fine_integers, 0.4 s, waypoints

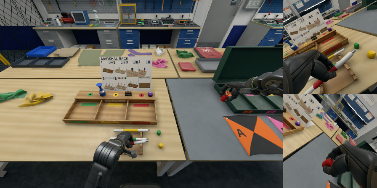R 467 -399 276, 0 0 -100, 100 4 0, 18, tips 13 23 104, 19 54 105, 5 54 105, -9 36 47, -19 35 43. L 331 51 82, 0 -28 -96, -100 -1 0, 9, tips 13 -26 105, 18 -48 106, 3 -48 105, -11 -47 102, -23 -43 92. Base. Head 0 45. Camera 133 -3 638, 71 0 -71, 0 -100 0
46687,-39935,27650,-21792,-22591,47,1782,1349,2347,10426,1890,5381,10475,485,5398,10469,-880,3643,4663,-1865,3525,4273,33079,5061,8190,20821,-20589,2923,899,1305,-2613,10460,1755,-4765,10613,316,-4779,10524,-1076,-4745,10200,-2347,-4299,9182,0,0,0,-7,7855

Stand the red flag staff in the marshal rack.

46711,-39920,27665,-21799,-22595,59,264,1401,3914,9921,1797,4734,10272,473,4531,10119,-889,3663,4629,-1833,3525,4278,35603,7203,12403,18864,-18684,5777,0,1383,-3933,10060,1655,-3764,10213,339,-4443,10365,-1056,-4594,10141,-2340,-4297,9182,-2,3,-2,-5,7855
